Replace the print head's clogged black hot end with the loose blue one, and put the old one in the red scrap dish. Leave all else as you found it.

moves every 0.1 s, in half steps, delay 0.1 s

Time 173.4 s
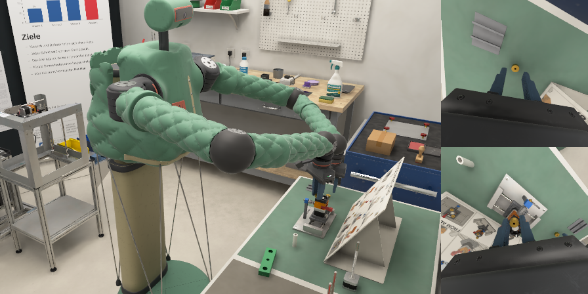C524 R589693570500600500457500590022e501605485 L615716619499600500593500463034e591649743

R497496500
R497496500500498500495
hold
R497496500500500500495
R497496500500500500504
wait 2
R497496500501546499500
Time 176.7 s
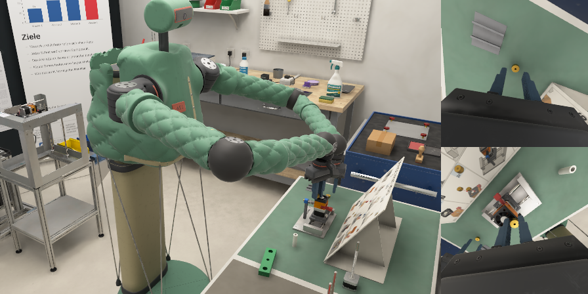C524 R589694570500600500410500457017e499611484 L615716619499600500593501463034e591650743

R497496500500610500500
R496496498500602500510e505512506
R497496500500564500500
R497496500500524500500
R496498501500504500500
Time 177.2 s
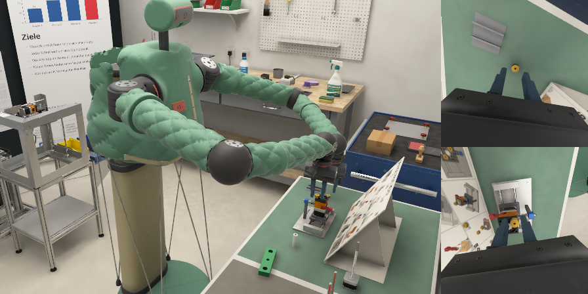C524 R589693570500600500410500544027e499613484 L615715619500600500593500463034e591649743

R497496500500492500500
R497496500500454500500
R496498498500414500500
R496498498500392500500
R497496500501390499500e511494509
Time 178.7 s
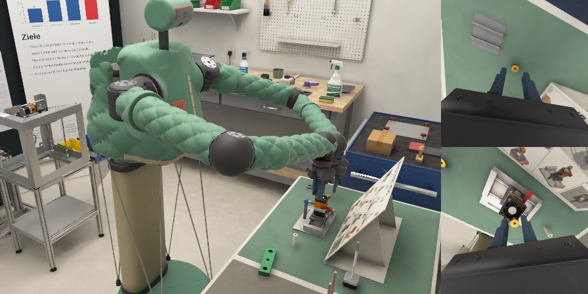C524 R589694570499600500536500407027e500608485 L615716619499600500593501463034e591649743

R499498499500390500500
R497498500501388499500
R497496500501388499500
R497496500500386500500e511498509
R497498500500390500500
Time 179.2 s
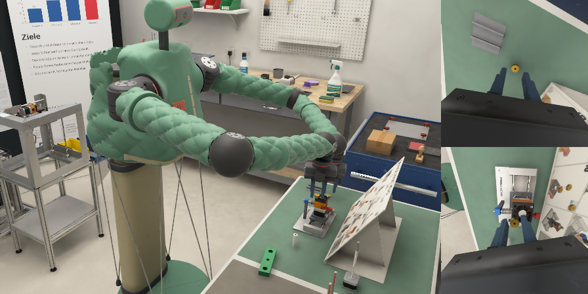C524 R589694570500600500599500484027e500608484 L615716619499600500593500463034e591649743

R497496500500388500500
R496496498500390500500
R497496500501388499500e509500508
R497498500501390499500
R497496500500390500500
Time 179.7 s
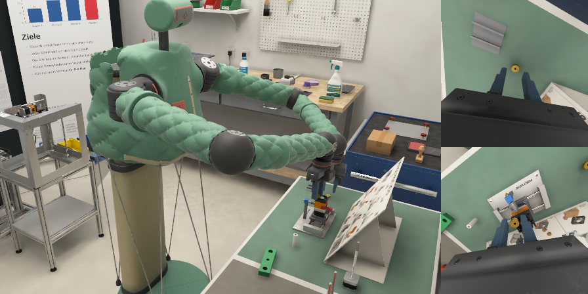C524 R589694570500600500563500578027e500606485 L615716619499600500593500463034e591650743

R496498498500386500500
R497498500500390500495
R497498500500390500500e509502508
R497496500500398500500
R497496500500436500495
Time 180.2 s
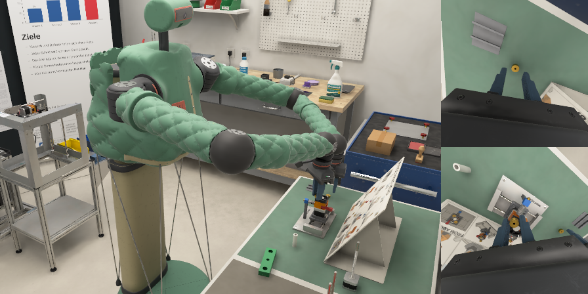C524 R589694570500600500466500594022e501605485 L615716619499600500593500463034e591649743

R497498500500478500500
R497498500500496500495
hold
R497498500500500500495
R497498500500500500504
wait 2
R497498500500546500500
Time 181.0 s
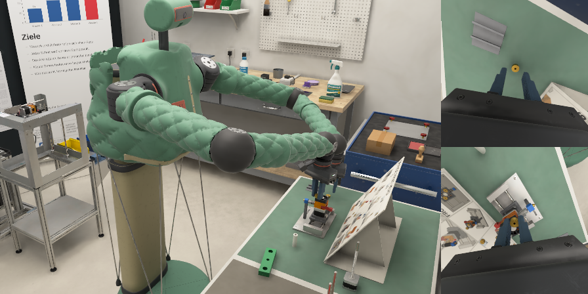C524 R589694570499600500440500580017e501605485 L615716619499600500593500463034e591649743

R497498500500592500500
R497498500500608500500e507506505
R497498500499610499500
R497498500499612499500
R497498500500614500500
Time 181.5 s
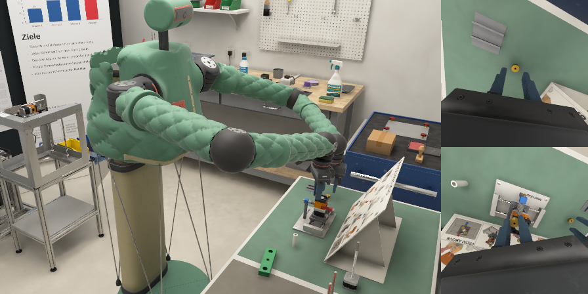C524 R589694570500600500510500600017e501605485 L615715619499600500593500463034e591649743

R497498500500610500500
R496498498500610500500e507508505
R496498498500612500500
R497498500500612500500
R497498500500610500500
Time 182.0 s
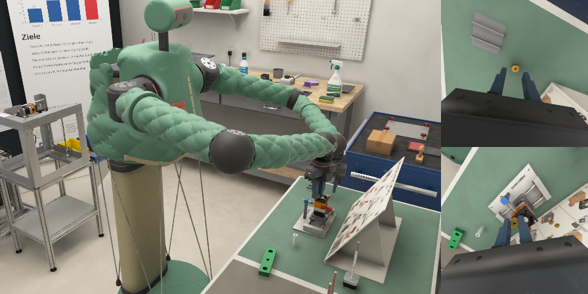C524 R589694570500600500591500541017e500606485 L615716619499600500593500463034e591650743

R497498500500610500500
R497498500500614500500
R497498500500612500500e507510507
R497498500500612500500
R497498500500612500500
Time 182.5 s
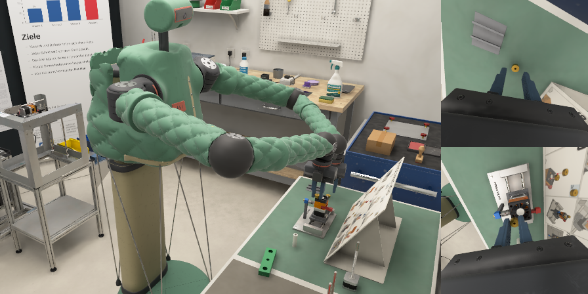C524 R589694570500600500582500442017e500608484 L615716619499600500593501463034e591649743

R496498498499610501500e508514506
R496498498499612501500
R497498500500614500500
R496498498500614500500
R496498498500610500500e505512506
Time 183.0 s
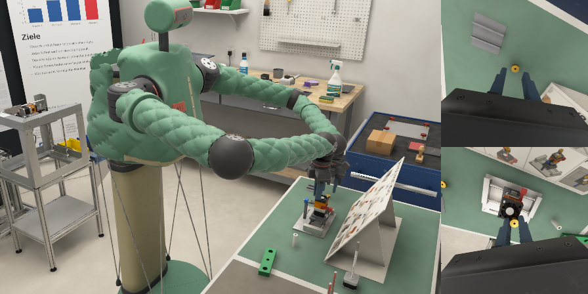C524 R589694570500600500490500400017e500610484 L615715619499600500593500463034e591650743

R496498498500612500500
R497498500499614501500
R497498500499610501500e511512509
R497498500500612500500
R497498500500612500500
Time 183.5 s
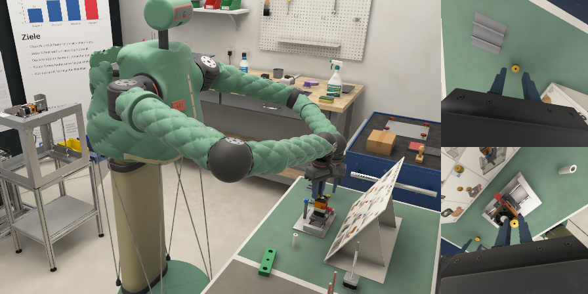C524 R589694570500600500409500457017e500611484 L615716619500600500593500463034e591649743

R496498498500612500500
R496498498500602500510
R496498498500564500500
R497498500500524500500
hold
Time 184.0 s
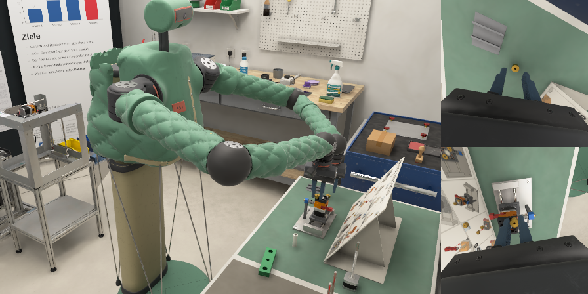C524 R589694570500600500410500544020e499614484 L615715619499600500593500463034e591650743

R497496500500492500500
R497496500500454500500e512494511
R497496500500414500500
R497494500500392500500
R494498500500386500500
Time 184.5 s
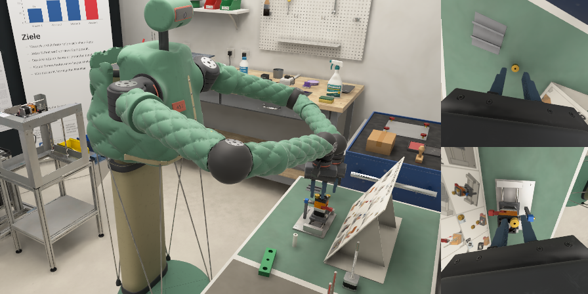C524 R589694570500600500401500516027e499612484 L615715619499600500593500463034e591649743

R497498500500386500500
R499498499500388500500e511498509
R497498500501390499500
R497496500501388499500
R496496498500390500500
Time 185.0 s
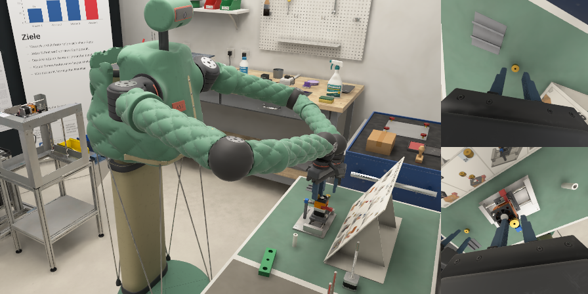C524 R589694570499600500437500422027e500610484 L615716619499600500593500463034e591649743

R497496500500386500500e511494509
R497496500501390499500
R497496500501390499500
R496498498500390500500
R497498500500388500500
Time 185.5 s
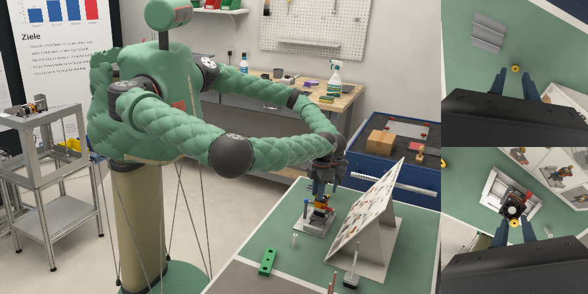C524 R589694570500600500536500407027e500609484 L615716619499600500593500463034e591649743

R497498500500386500500e511498509
R497498500501388499500
R497496500501388499500
R497496500500390500500
R497496500500388500500e511498509
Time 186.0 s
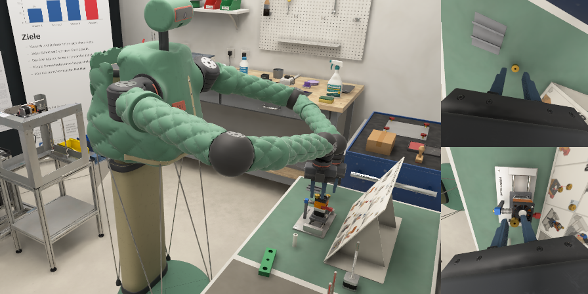C524 R589694570500600500599500483027e500607484 L615716619499600500593500463034e591649743

R497496500500388500500
R497496500500390500500
R497498500500388500500
R497498500501388499500
R496498498501388499500e509500508
